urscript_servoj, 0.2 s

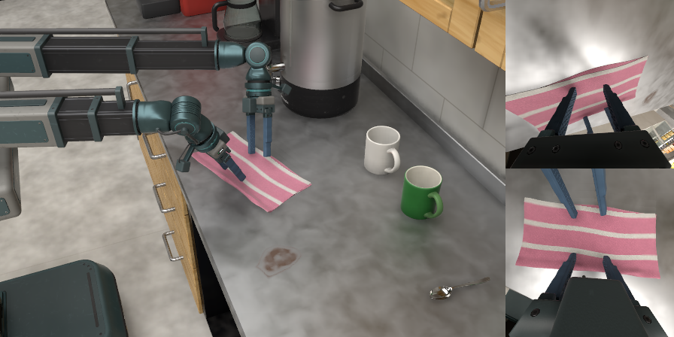R joints 20 58 58 19 -69 -45, 640 -308 28, 44 17 -88, 37 -93 0, 52. L joints -24 206 184 28 -89 -138, 728 -258 28, -18 -43 -88, 35 -87 35, 52. Torso joints 630. Camera 351 -1346 890, 24 74 -62, 94 -34 -4
servoj([0.3530, 0.058, 0.058, 0.3398, -1.2116, -0.7929]) # right
rq_move(88) # right
servoj([-0.4232, 0.206, 0.184, 0.4911, -1.5591, -2.4031]) # left
rq_move(89) # left
set_torso([0.630])

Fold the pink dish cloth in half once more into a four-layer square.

servoj([0.3511, 0.058, 0.058, 0.3359, -1.2129, -0.7854]) # right
rq_move(87) # right
servoj([-0.4252, 0.208, 0.186, 0.4856, -1.5736, -2.3977]) # left
rq_move(88) # left
